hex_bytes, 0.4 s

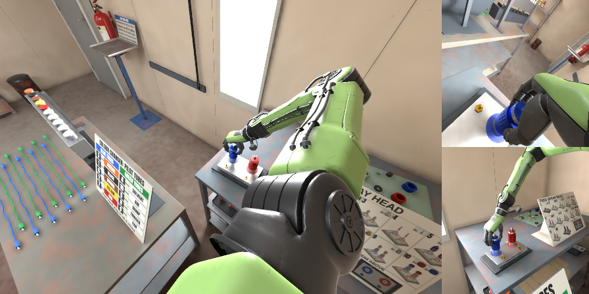R 60 647 518, 1 100 3, -90 0 44, 37, tips 15 19 124, 24 71 125, 6 71 125, -10 40 61. Base. Head -52 50. Camera 1587, 0 77 64, 100 0 0

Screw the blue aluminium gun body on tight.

80580482B82C88AB02C4E8008008008008008008008008008008077D7800800800800800
